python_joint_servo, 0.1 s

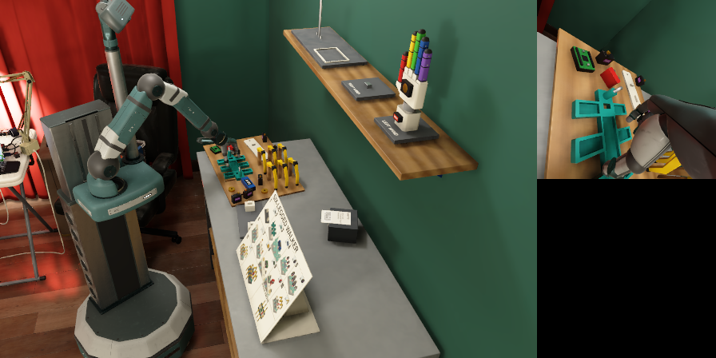R joints -88 38 107 -4 -23, 83 594 59, 24 7 -97, -27 96 0, 52, tips 15 1 124, 15 93 126, 6 44 75. Torso joints 602. Base. Camera 1543 -539 1258, -60 55 -58, 68 73 0
arm.servo_j([-1.531, 0.658, 1.860, -0.065, -0.402])
arm.gripper.move(0.052)
arm.move_thumb(0.015, 0.001, 0.124)
arm.move_index(0.015, 0.093, 0.126)
arm.move_middle(0.006, 0.044, 0.075)
torso.move(0.602)
base.move(0.000, 0.000, 0.000)

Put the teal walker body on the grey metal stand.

arm.servo_j([-1.530, 0.665, 1.856, -0.068, -0.402])
arm.move_index(0.015, 0.093, 0.125)
arm.move_middle(0.006, 0.044, 0.074)
